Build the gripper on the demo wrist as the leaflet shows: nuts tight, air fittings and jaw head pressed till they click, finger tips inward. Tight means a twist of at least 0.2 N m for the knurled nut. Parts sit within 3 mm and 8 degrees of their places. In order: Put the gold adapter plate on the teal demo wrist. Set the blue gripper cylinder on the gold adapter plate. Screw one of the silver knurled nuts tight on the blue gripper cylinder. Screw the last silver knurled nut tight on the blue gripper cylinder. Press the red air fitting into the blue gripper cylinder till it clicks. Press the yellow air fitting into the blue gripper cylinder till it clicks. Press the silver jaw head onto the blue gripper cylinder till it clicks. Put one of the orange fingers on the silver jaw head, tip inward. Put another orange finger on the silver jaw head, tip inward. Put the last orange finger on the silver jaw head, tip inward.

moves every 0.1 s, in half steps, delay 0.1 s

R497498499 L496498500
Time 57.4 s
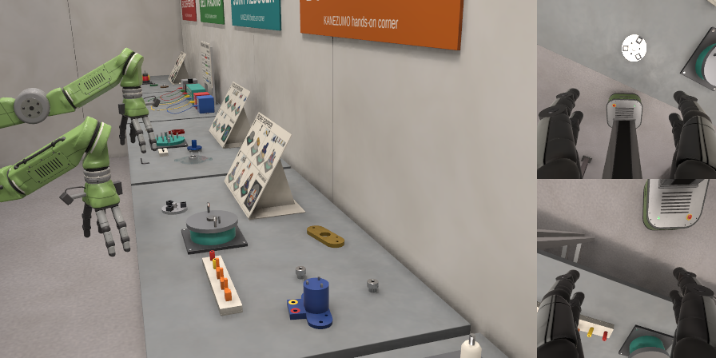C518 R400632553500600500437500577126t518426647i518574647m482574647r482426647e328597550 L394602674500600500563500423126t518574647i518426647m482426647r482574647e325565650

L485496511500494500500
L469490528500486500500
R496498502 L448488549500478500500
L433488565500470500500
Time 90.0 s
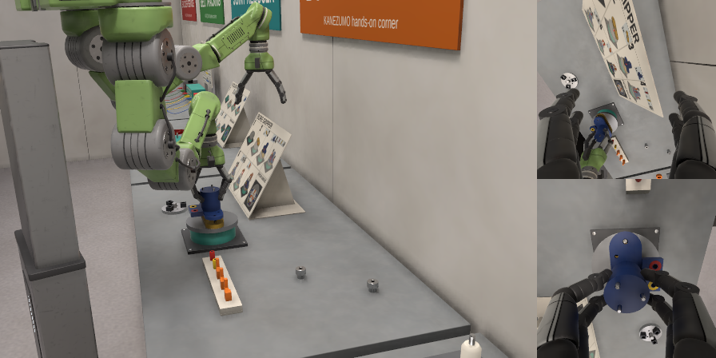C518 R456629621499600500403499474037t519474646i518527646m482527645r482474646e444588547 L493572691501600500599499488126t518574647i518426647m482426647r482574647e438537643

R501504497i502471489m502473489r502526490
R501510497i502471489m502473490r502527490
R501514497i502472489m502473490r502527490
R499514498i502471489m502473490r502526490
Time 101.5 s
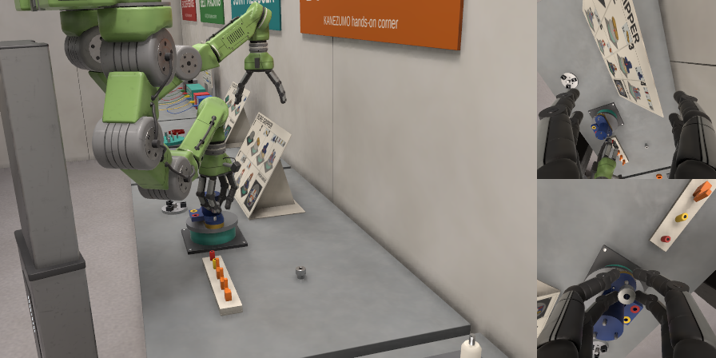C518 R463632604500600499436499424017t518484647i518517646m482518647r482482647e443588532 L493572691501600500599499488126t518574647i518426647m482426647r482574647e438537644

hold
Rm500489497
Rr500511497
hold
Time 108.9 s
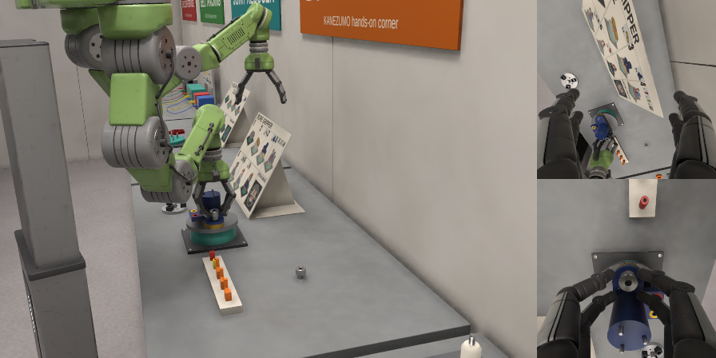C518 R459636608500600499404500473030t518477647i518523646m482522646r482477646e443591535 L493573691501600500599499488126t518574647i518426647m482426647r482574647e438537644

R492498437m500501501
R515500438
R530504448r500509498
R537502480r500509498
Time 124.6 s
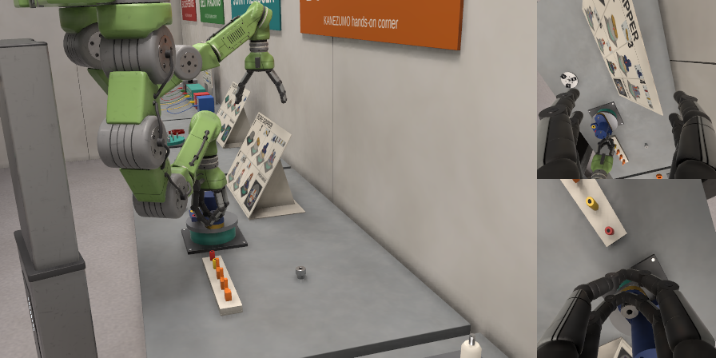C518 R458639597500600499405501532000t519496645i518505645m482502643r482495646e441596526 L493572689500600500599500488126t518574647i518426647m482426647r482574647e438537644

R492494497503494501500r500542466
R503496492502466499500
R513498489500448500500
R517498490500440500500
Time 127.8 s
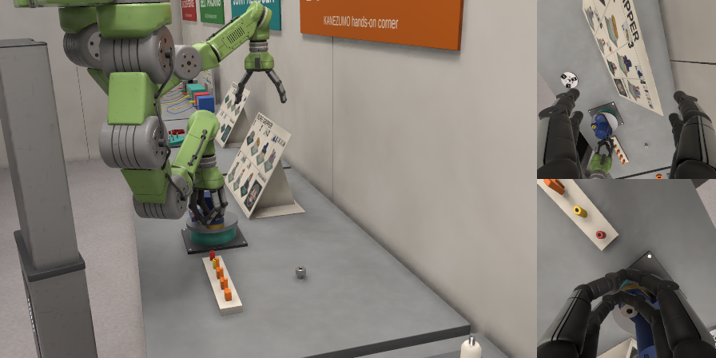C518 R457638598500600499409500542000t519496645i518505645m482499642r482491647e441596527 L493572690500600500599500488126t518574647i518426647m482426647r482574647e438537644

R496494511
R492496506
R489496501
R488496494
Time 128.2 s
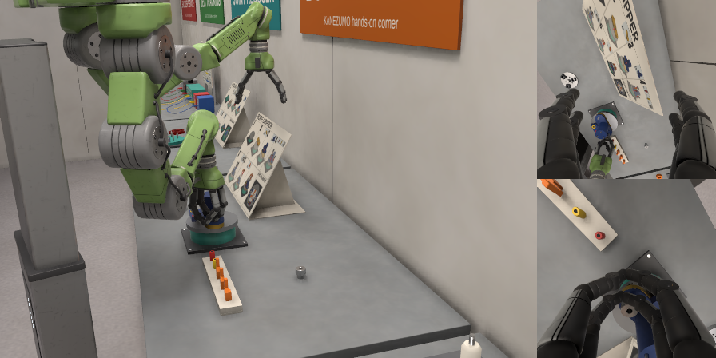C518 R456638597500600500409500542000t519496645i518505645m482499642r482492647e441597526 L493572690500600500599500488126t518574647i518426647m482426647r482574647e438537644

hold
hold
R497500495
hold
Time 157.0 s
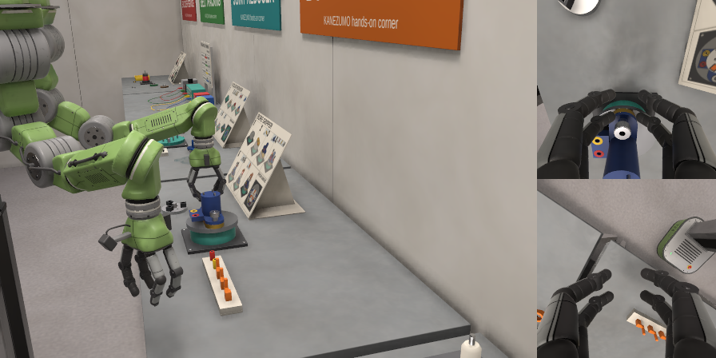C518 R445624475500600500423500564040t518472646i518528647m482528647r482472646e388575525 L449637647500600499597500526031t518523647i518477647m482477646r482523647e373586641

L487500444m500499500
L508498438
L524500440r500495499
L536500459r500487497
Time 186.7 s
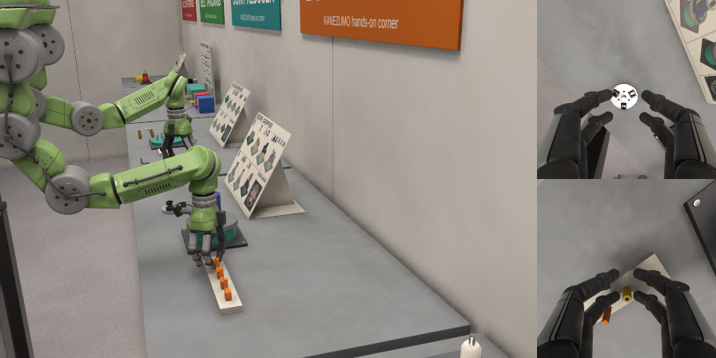C518 R459653566500600501535499594016t519484647i518516647m482517647r482483647e384598547 L423623696500600500594500465039t518528647i518473646m482472646r482528647e361577652

Ri500495500m500495500r500505500
Rt500502499i500496499m500497499r500503499
Rt500504497i500492496m500491496r500509496
Rt500508496i500487493m500485493r500515493
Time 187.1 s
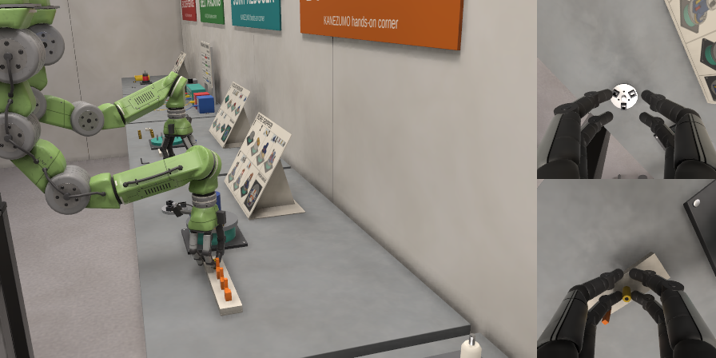C518 R459653566500600501535499594006t519489646i518511647m482513647r482486647e384598547 L423623696500600500594500465039t518528647i518473646m482472646r482528647e361577652

Rt500509496i500486493m500482492r500518492
Rt500508497i500489495m500482492r500518492
R499496498t500507497i500490495
R499488498i500490495m500482492r500518492
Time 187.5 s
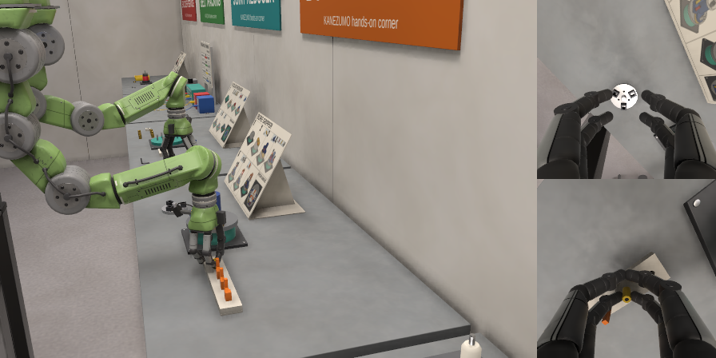C518 R459653566500600501535499594000t518493644i518505643m482512646r482488646e384598547 L423623696500600500594500465039t518528647i518473646m482472646r482528647e361577652

R499476498
R497462499
R496446502
R496432506
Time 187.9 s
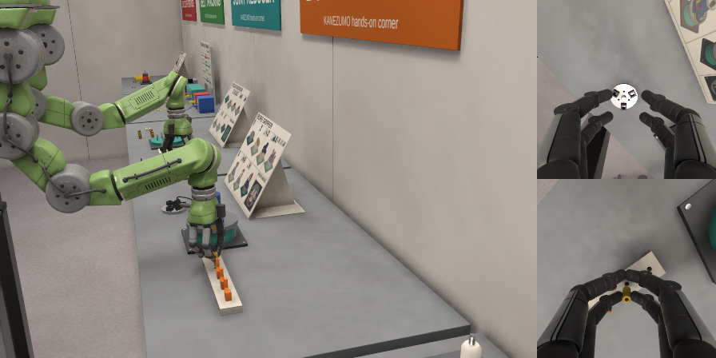C518 R459648566501600501535499594000t518493644i518505643m482512646r482488646e385597547 L423623696500600500594500465039t518528647i518473646m482472646r482528647e361577652

R493418517499502498500
R489410532
R482416551498502501500
R477434573499502503500
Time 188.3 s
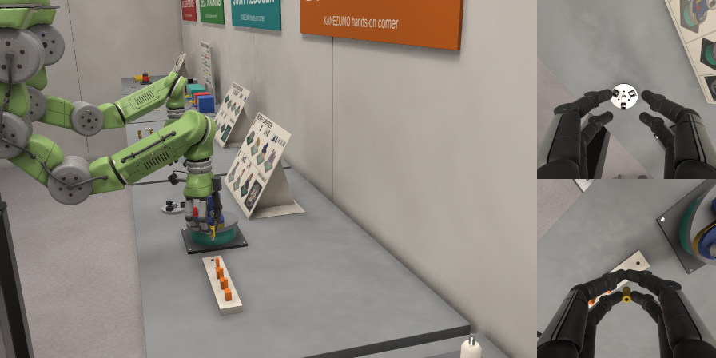C518 R457631571502600500536499593000t518493644i518505643m482512646r482488646e386593549 L423623696500600500594500465039t518528647i518473646m482472646r482528647e361577652

R470450590500504500500
R465462599
R464470597500502500500
R468474595500502500500
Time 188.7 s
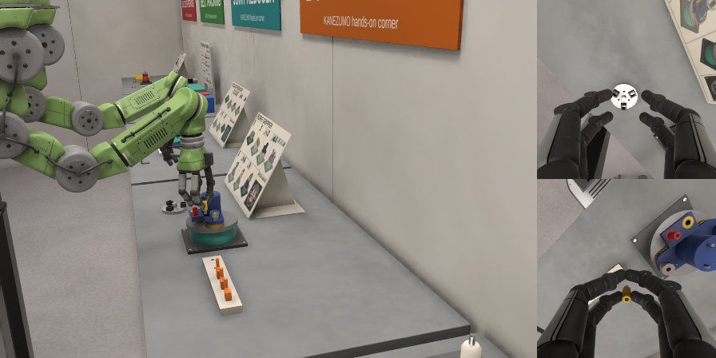C518 R451621589502600500538500593000t518493644i518505643m482512646r482488646e387587553 L423623696500600500594500465039t518528647i518473646m482472646r482528647e361577652

R466476592
R465478590503504501500
R463490591
R467508593502502499500
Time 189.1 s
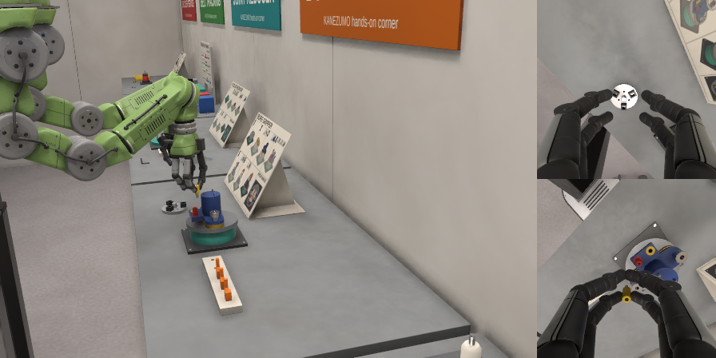C518 R444617608502600499540500592000t518493644i518505643m482512646r482488646e388583561 L423623696500600500594500465039t518528647i518473646m482472646r482528647e361577652

R473532582502502499500
R480556556502502499500
R487564528502502499500
R493558508
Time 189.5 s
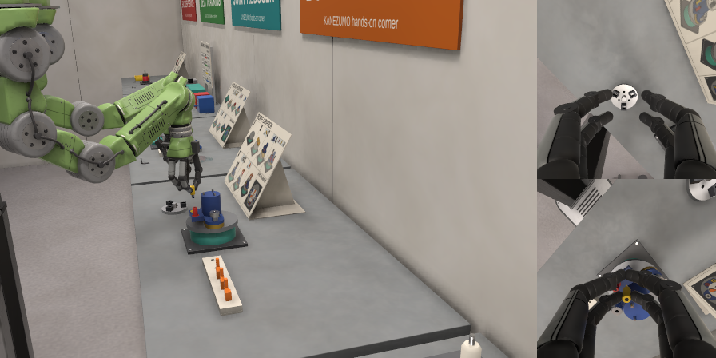C518 R438625624503600499541500591000t519493644i518505643m482512646r482488646e390587569 L423623696500600500594500465039t518528647i518473646m482472646r482528647e361577652

R496540497
R497520495
hold
hold
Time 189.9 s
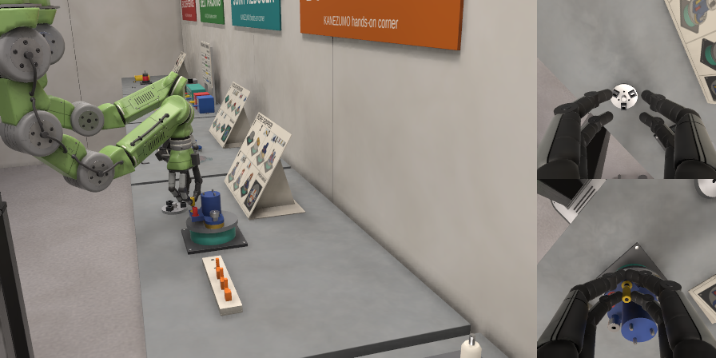C518 R438632624503600499542499591000t518493644i518505643m482512646r482488646e389593569 L423623696500600500594500465039t518528647i518473646m482472646r482528647e361577652

hold
R501500497499502498500
R503502496498502496500
R501502497
hold
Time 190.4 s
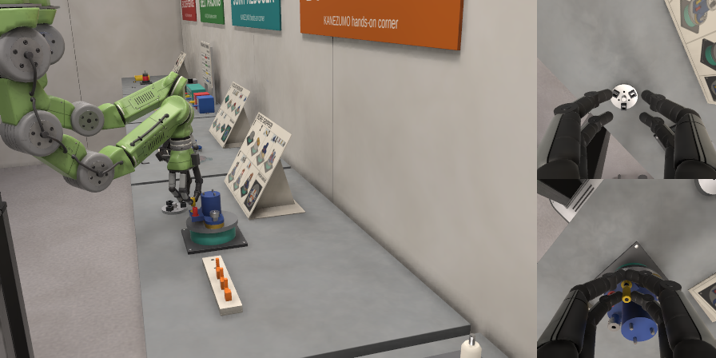C518 R438632624504600499542499591000t518493644i518505643m482512646r482488646e389593569 L423623696500600500594500465039t518528647i518473646m482472646r482528647e361577652

hold
R496510497
R496518497497498499500
R496514497
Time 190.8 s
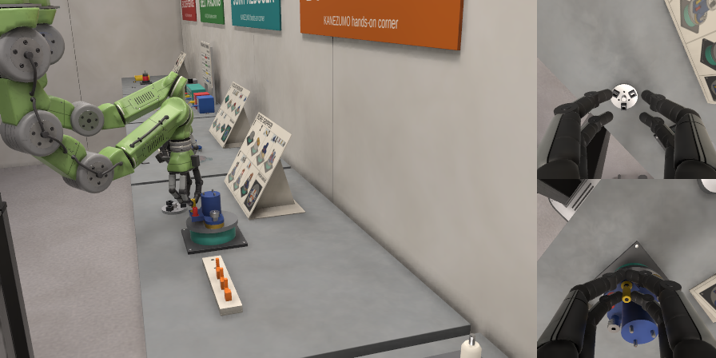C518 R438634624504600498542500591000t518493644i518505643m482512646r482488646e389593568 L423623696500600500594500465039t518528647i518473646m482472646r482528647e361577652

hold
hold
hold
R498498496
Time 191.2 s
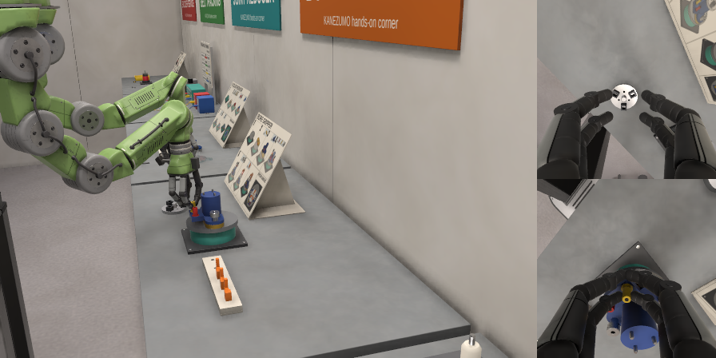C518 R438635624505600497542500591000t518493644i518505643m482512646r482488646e388594568 L423623696500600500594500465039t518528647i518473646m482472646r482528647e361577652

hold
R497498495
hold
hold
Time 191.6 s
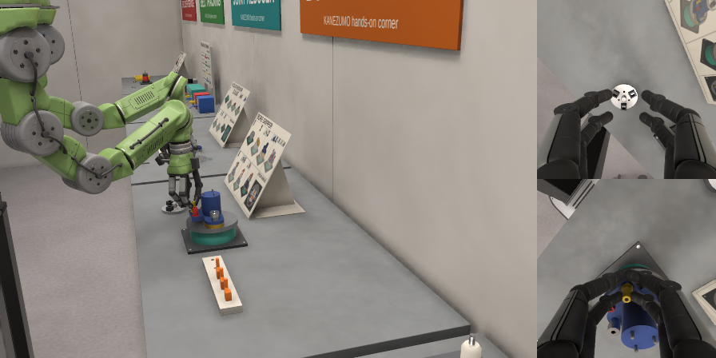C518 R438635624505600498541500591000t518493644i518505643m482512646r482488646e388594568 L423623696500600500594500465039t518528647i518473646m482472646r482528647e361577652

hold
R500502496
R500506496
R501508497
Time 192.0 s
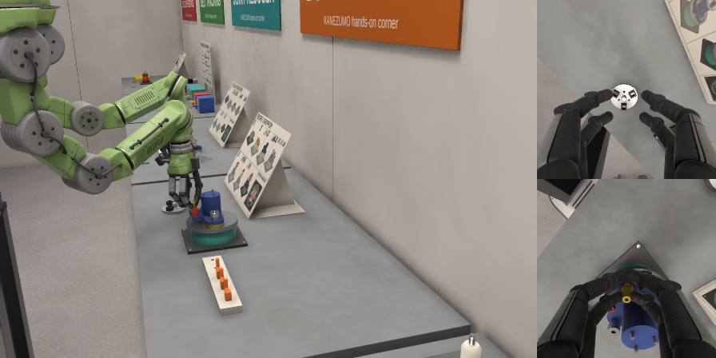C518 R438635624505600498541500591000t518493644i518505643m482512646r482488646e388594568 L423623696500600500594500465039t518528647i518473646m482472646r482528647e361577652

R501506497
R500506496
R498506496
R498506496
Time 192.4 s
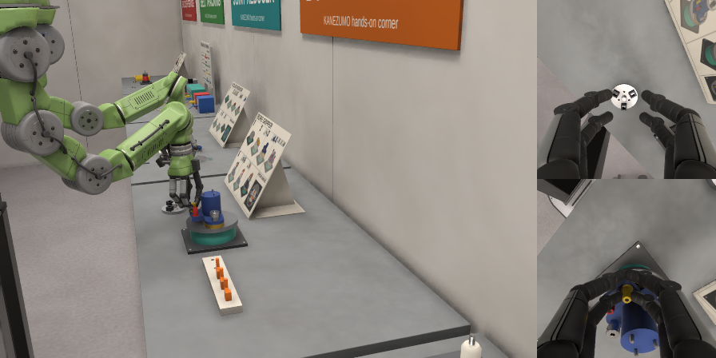C518 R438636624505600498541500591000t518493644i518505643m482512646r482488646e388594568 L423623696500600500594500465039t518528647i518473646m482472646r482528647e361577652

hold
R498500496
R498496496
R497496499
hold
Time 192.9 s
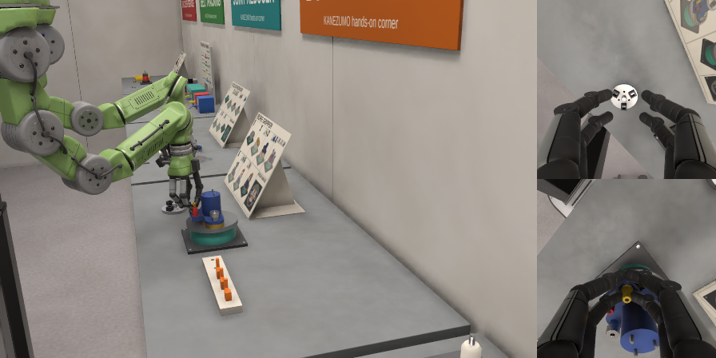C518 R438636624505600497541500591000t518493644i518505643m482512646r482488646e388594568 L423623696500600500594500465039t518528647i518473646m482472646r482528647e361577652

R497496499
hold
hold
Rt500505498i500492496m500484493r500516493 L489514481500508500500t500506500i500494500m500494500r500506500
Rt500498500i500501500m500493497r500507497 L479532461500516500500t500511500i500488500m500489500r500511500
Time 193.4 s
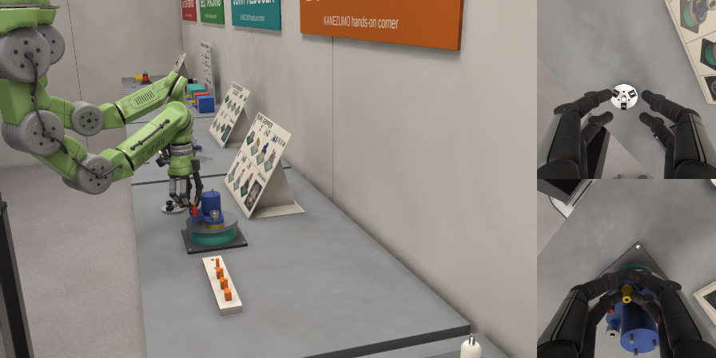C518 R438636624505600497542500591000t518493644i518505643m482512646r482488646e388594568 L423623696500600500594500465039t518528647i518473646m482472646r482528647e361577652

Rt500490502i500511503m500504500r500497500 L472556447500526500500t500516500i500484500m500484500r500516500
Rt500488502i500514503m500507500r500493500 L471572448500530500500t500517500i500482500m500482500r500518500
Rm500508500r500493500 L478584459499532498500t500518500i500481500m500481500r500519500
R499498498 L486586476499530498500t500513500i500486500m500486500r500514500
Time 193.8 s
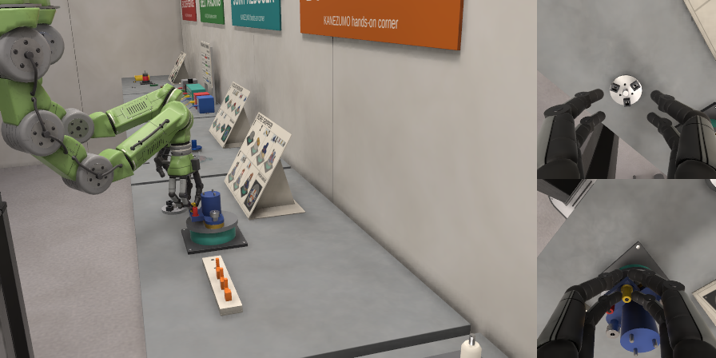C518 R438636624505600497542500591011t518485646i518512645m482515646r482485646e388594568 L419634687500600500587500450071t518544647i518457647m482458647r482543647e354582646

Rm500502501 L494574487500522500500m500491500
Rr500500501 L499552494500514500500
L498526496
R498496496m500499500r500501500 L498508496501502497500i500499500
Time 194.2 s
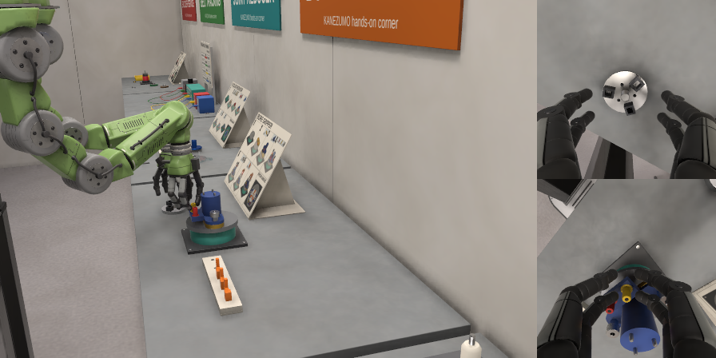C518 R438636624505600497542500591022t518481646i518519646m482520647r482480646e388594568 L417649684499600499577500436097t518556647i518444647m482444647r482556647e351587644

R498478496
R500456496
R502430495
R502418486
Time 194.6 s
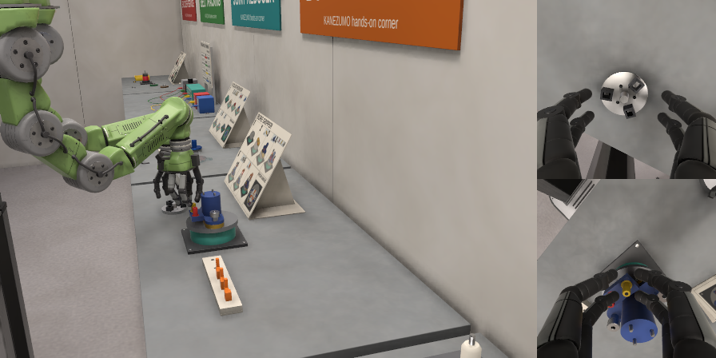C518 R439632624505600498541500591022t518481646i518519646m482520647r482481647e389593569 L417650683500600500576500436097t518557647i518443647m482443647r482556647e351587644

R512432455501500502500
R521458419
R528482396
R532496390499502503500
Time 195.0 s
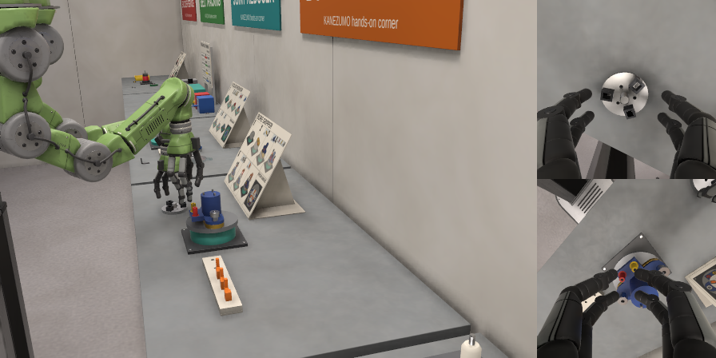C518 R441618616505600498541499591022t518481646i518519646m482520647r482481646e389585565 L417650684500600500576499436097t518557647i518443647m482443647r482556647e351587644

R531502388
R528500387499500503500
R528498387
R529498389
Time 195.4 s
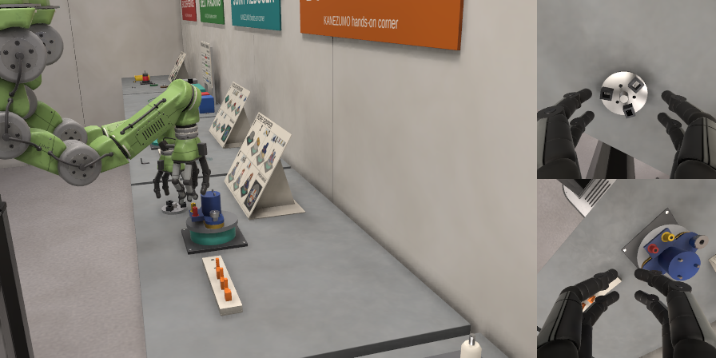C518 R448618593503600499542499591022t518481646i518519646m482520647r482481646e387584555 L417650683500600500576499436098t518557647i518443647m482443647r482556647e351587644

R528498387498500501500
R525498386 L497498499
R528500387499500503500
R532502390
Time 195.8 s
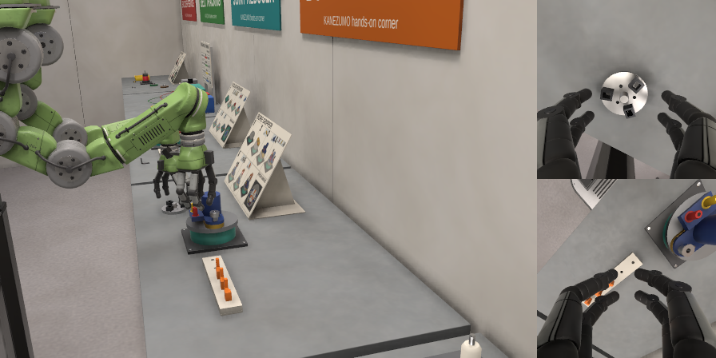C518 R455617571502600500542499591022t518481646i518519646m482520647r482481646e386583549 L417650683501600500576499436097t518557647i518443647m482443647r482556647e351587644

R537502392
R533504393500500500500
R531508397
R525514408
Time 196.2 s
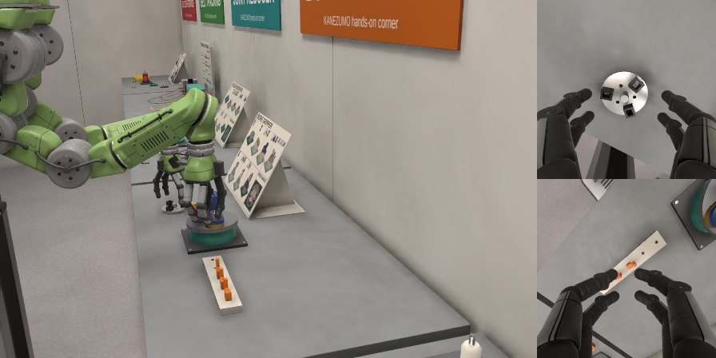C518 R462618549501600500541499591022t518481646i518519646m482520647r482481646e390582544 L417650683501600500576499436097t518557647i518443647m482443647r482556647e351587644

R514526436498500501500
R503534465
R498526487
hold
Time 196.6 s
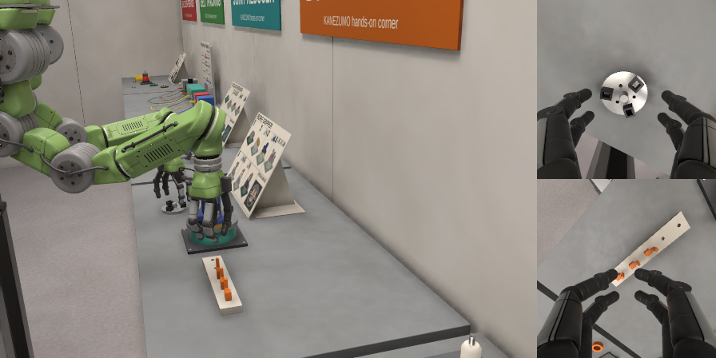C518 R466623535500600501541500591022t518481646i518519646m482520647r482481646e394584541 L417650683500600500576500436097t518557647i518443647m482443647r482556647e351587644

hold
R498498501
L498502501
L498510505
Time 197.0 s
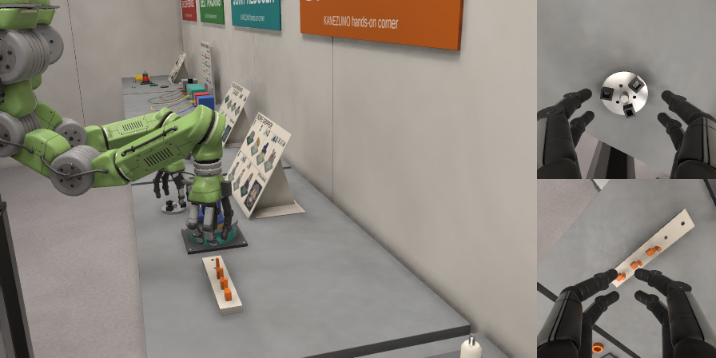C518 R466624534500600500542500591022t518481646i518519646m482520647r482481646e393585541 L417650683500600500576500436097t518557647i518443647m482443647r482556647e351587644

L495522509
L495530507
L496532502
L496528502
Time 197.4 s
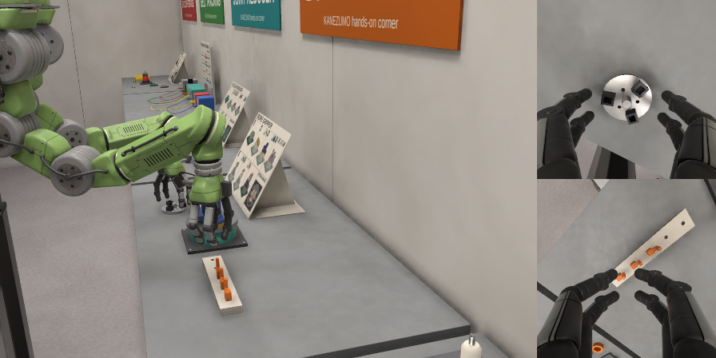C518 R466624534500600500542500591022t518481646i518519646m482520647r482481646e393585541 L417654685500600500576500436098t518557647i518443647m482443647r482556647e351589644

L498522501
L496512500
hold
hold
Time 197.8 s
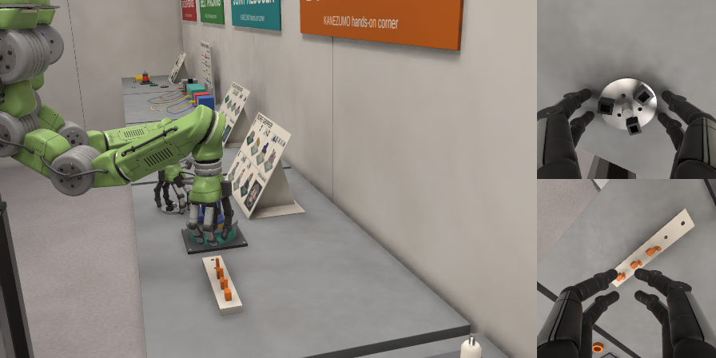C518 R466624534500600500542500591022t518481646i518519646m482520647r482481646e393585541 L417659685500600500576500436098t518557647i518443647m482443647r482556647e351590644

hold
L499504498t500494500i500505500m500505500r500495500
L499508498502502499500t500489500i500511500m500510500r500490500
Lt500489500i500512500m500511500r500489500
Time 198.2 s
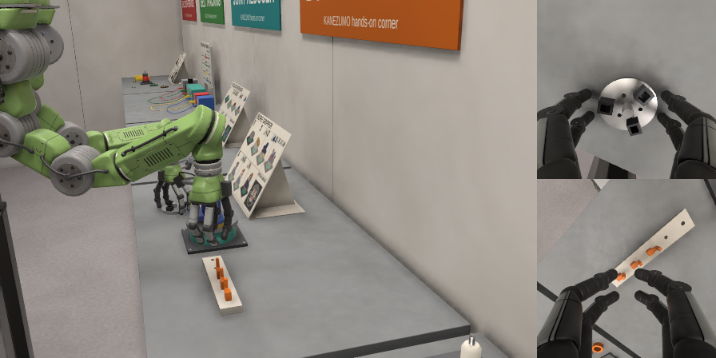C518 R466624534500600500542500591022t518481646i518519646m482520647r482481646e393585541 L417660685501600500576500436093t518554647i518445647m482444647r482555647e351590644

Lt500492500i500512500m500512500r500488500
Lt500499500i500510500m500512500r500488500
Lt500507500i500501500m500505500r500495500
Lt500501500i500508499m500505500r500494500
Lt500494500i500516498m500515499r500484499
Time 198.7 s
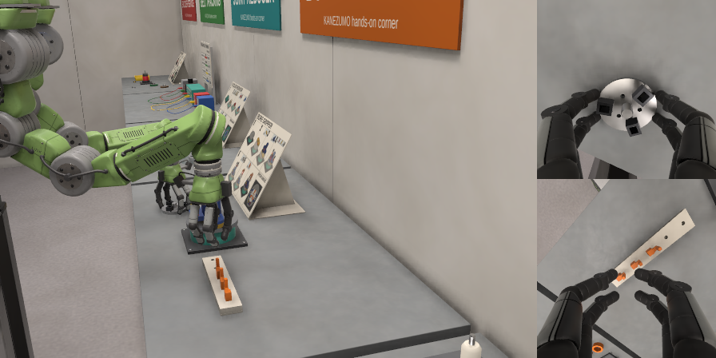C518 R466624534500600500542500591022t518481646i518519646m482520647r482481646e394585541 L417659685501600501576500435078t518550647i518455647m482454646r482547646e351590644

Lt500487499i500522497m500521498r500478498
hold
Lm500518499r500477498
Lt500491500r500478499
L497498499
L497488499
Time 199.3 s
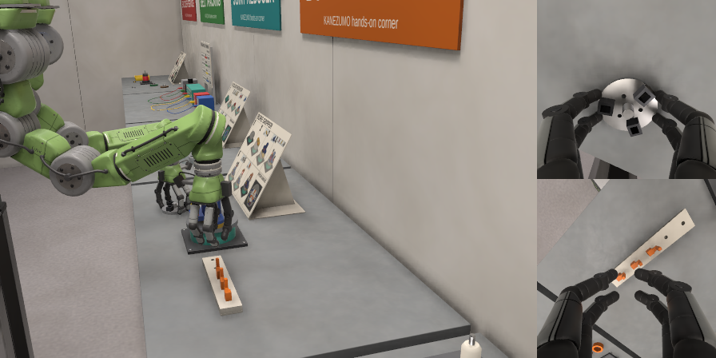C518 R466624534500600500542500591022t518481646i518519646m482520647r482481646e394585541 L417659685501600501576500435073t519547647i518458646m482457646r482547646e351590644

L496472497m500517498r500477498
R497498499 L498452496500498500500
L507434481
L517422465500498500500
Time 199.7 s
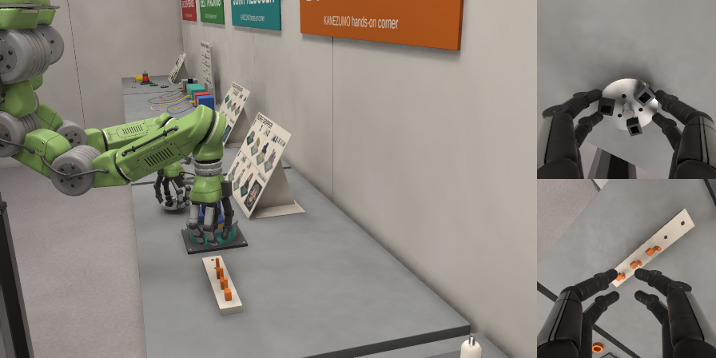C518 R466624534500600500542500591022t518481646i518519646m482520647r482481646e393585541 L417653684501600500576500436073t519547647i518458646m482457647r482547647e350589644

L532426442500498500500
L543436424498496501500
L549446417498496501500
L553446415
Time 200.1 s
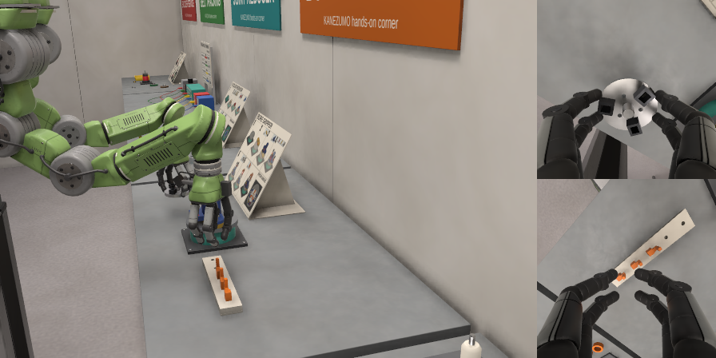C518 R466624534500600500542500591022t518481646i518519646m482520647r482481646e394585541 L424639671500600501578500437073t519547647i518458646m482457647r482547647e352585643

L552446413498496501500
L551446411
L551444411499496498500
L551446411
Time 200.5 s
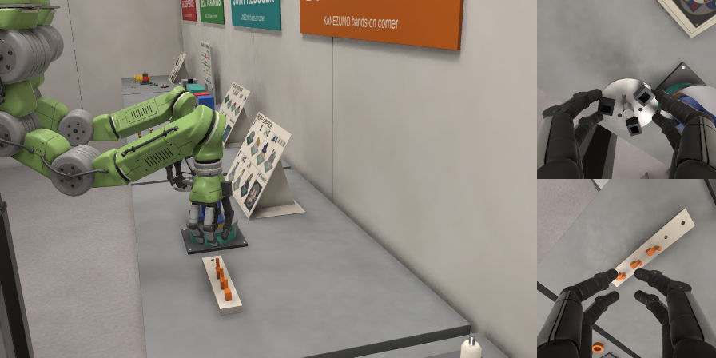C518 R466624534500600500542500591022t518481646i518519646m482520647r482481646e393585541 L435629654500600501579501439073t519547647i518458646m482458647r482547647e359581642

L548446415497496499500
L546446416
L547446418497498499500
L545454419497496499500
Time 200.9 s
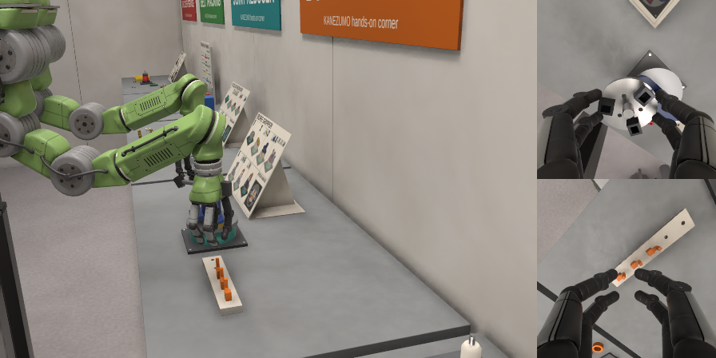C518 R466624534500600500542500591022t518481646i518519646m482520647r482481646e393585541 L446618636500600500581500441073t519547647i518458646m482458647r482547647e370576638

L542482425
L537508434500498500500
L524530458500498500500
L509536482
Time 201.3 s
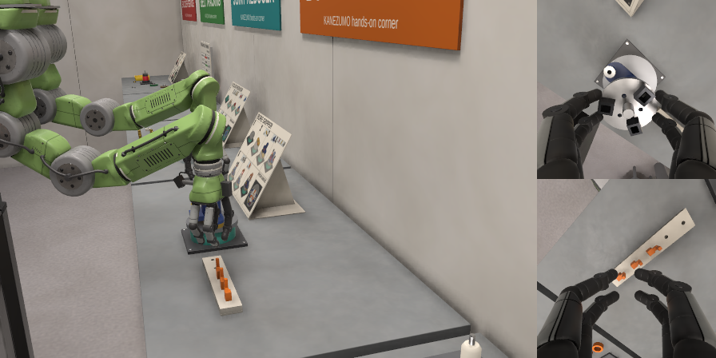C518 R466624534500600500542500591022t518481646i518519646m482520647r482481646e393585541 L455616621499600501582501442073t519547647i518458646m482458647r482547647e381572633

L500528500
hold
hold
L496498502499500498500
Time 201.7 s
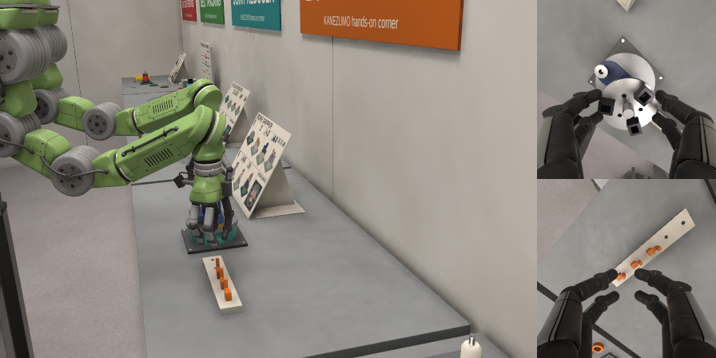C518 R466624534500600500542500591022t518481646i518519646m482520647r482481646e393585541 L456621620500600500582500443073t519547647i518458646m482458647r482547647e382575632

hold
hold
hold
L496496502
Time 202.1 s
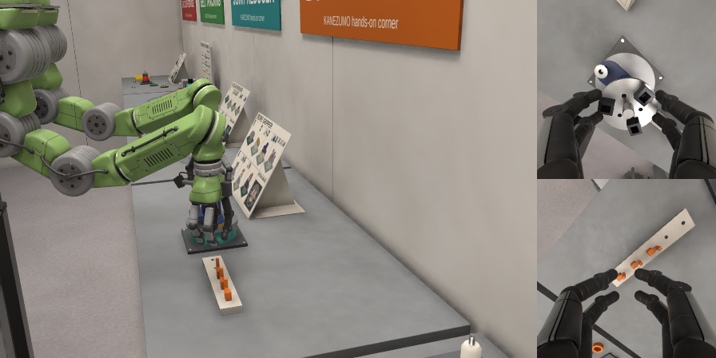C518 R466624534500600500542500591022t518481646i518519646m482520647r482481646e393585541 L456621620500600500582500443073t519547647i518458646m482458647r482547647e382575632

L494498505
L492502511497498499500
L491504513
hold
hold
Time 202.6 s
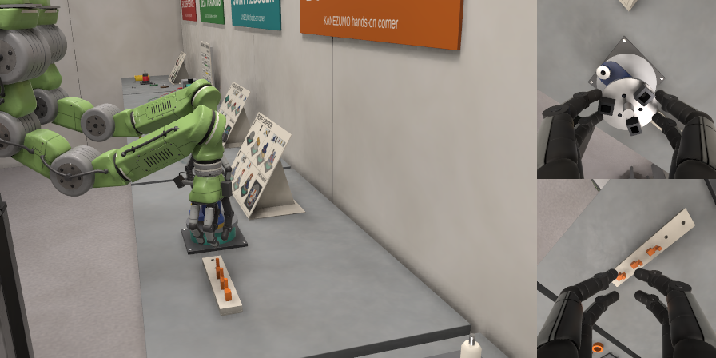C518 R466624534500600500542500591022t518481646i518519646m482520647r482481646e393585541 L455621621500600499583499444073t519547647i518458646m482458647r482547647e381576633

L498498501
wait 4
L496498502
hold
hold
hold
L498504501
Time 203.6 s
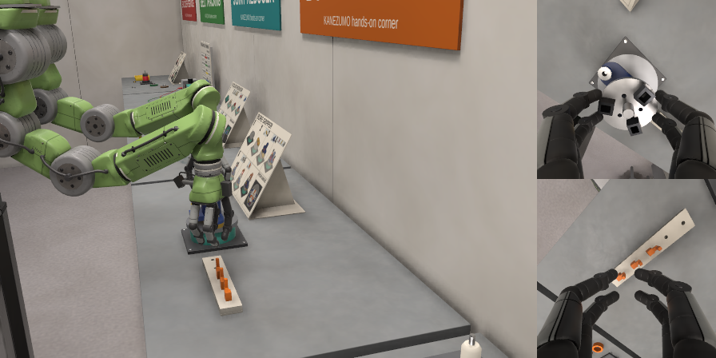C518 R466624534500600500542500591022t518481646i518519646m482520647r482481646e393585541 L455622622500600499583499444073t519547647i518458646m482458647r482547647e380576633

L498510501498502501500
L497508499
hold
L496502502
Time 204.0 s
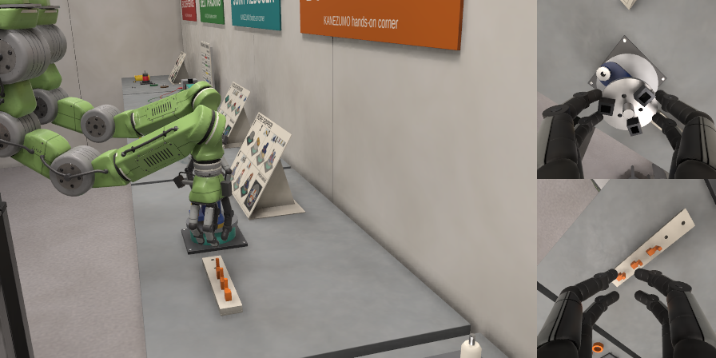C518 R466624534500600500542500591022t518481646i518519646m482520647r482481646e393585541 L456623622500600498582499443073t519547647i518458646m482458647r482547647e381577633

hold
hold
Lt499490500i501519498m501516498r501478498
L496498502
L497500504
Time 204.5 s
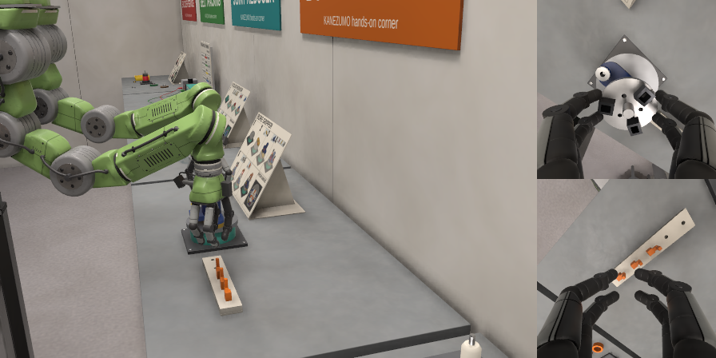C518 R466624534500600500542500591022t518481646i518519646m482520647r482481646e393585541 L456624622500600498582499443073t519547647i518458646m482458647r482547647e381577633

L497502504
L497504504
L497506504
L497508504
